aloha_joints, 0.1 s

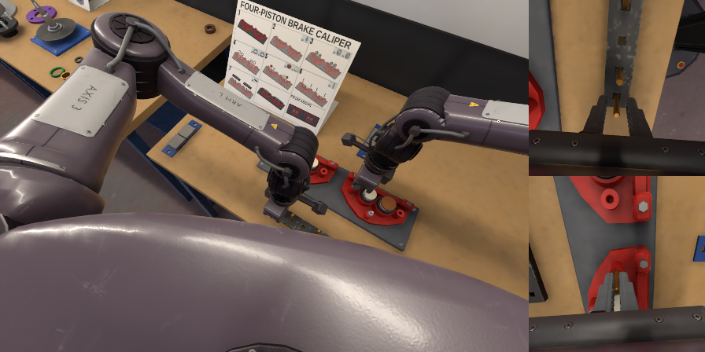R joints 96 48 -119 113 -66 -6 86, 409 -205 82, 0 0 -100, 92 -38 0, 7. L joints 86 9 -114 111 -68 -13 78, 305 0 49, 0 0 -100, -92 38 0, 26. Torso joints 830. Base. Camera 116 9 659, 42 8 -90, 19 -98 0
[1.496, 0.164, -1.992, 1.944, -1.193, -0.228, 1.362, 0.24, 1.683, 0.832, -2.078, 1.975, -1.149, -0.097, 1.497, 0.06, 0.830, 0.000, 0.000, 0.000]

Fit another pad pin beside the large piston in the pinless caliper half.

[1.496, 0.166, -1.992, 1.944, -1.192, -0.229, 1.361, 0.00, 1.662, 0.827, -2.084, 1.960, -1.131, -0.112, 1.488, 0.00, 0.830, 0.000, 0.000, 0.000]
